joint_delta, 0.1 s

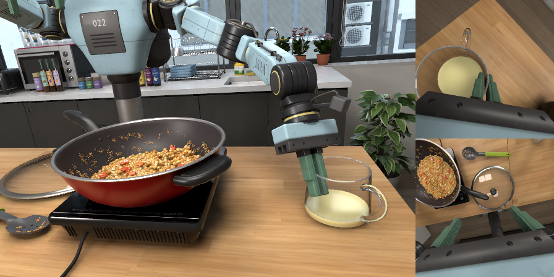R joints 106 3 -71 74 -78 113 -104, 421 26 433, 0 0 -100, 0 -100 0, 110. L joints 58 48 -53 32 67 -49 12, 585 633 66, 46 19 -87, 51 -85 8, 7. Torso joints 421. Camera 1081 549 349, -92 -20 -34, -19 98 -8

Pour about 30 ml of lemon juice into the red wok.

L499503501506500498504493
